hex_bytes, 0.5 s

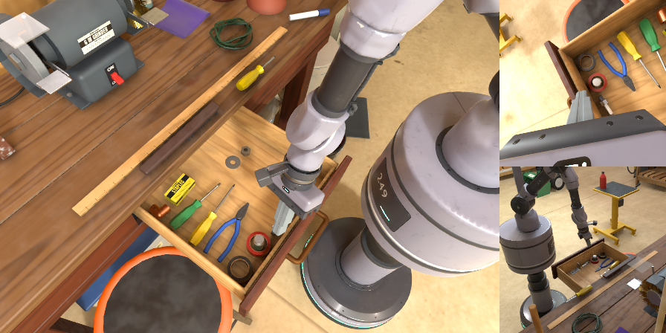R 98 685 266, -12 95 -30, -62 16 77, 0. Camera 823, 4 85 52, 100 -5 0

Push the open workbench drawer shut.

6C068B7CE67768FBFEFFF
